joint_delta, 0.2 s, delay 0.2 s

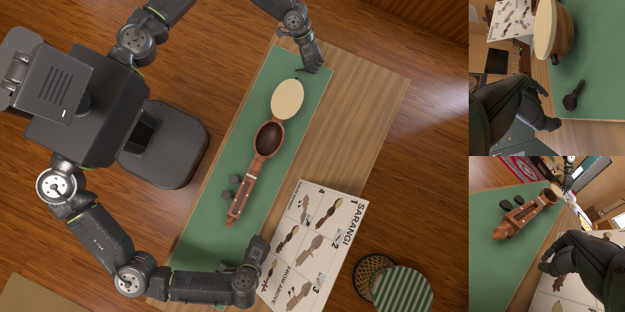R joints 77 31 -70 58 107 -78 -69, 616 -151 105, 5 0 -100, -2 100 0, 0, tips 13 31 105, 14 48 106, 5 37 62, -8 34 55, -18 33 50. L joints 78 84 -94 85 120 -31 -87, 539 498 65, 46 29 -84, -54 84 0, 32, tips 13 -9 104, 13 -70 105, 5 -37 62, -8 -34 55, -18 -33 50. Torso joints 657. Base. Camera 484 0 1095, -5 7 -100, 90 44 -1

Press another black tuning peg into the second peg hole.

R500500500500499500500500t500500500i500500500m500500500r500499500l500500500 L479494491500504530494501t500500500m500500500r500500499l500500500 B500500500
